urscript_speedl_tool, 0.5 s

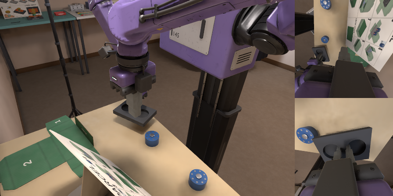R -49 514 657, 0 100 0, -84 0 54, 16. L -30 305 388, 0 100 0, -76 0 -65, 0. Base. Camera 589, 0 57 82, 100 -1 0

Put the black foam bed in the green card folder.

speedl(in_tool([0.179, 0.110, -0.004, 0.00, -0.01, 0.22]), a=5) # right
rq_move(228) # right
speedl(in_tool([0.000, 0.000, 0.000, 0.00, 0.00, 0.00]), a=5) # left
rq_move(254) # left
set_base([0.000, 0.000, 0.000])
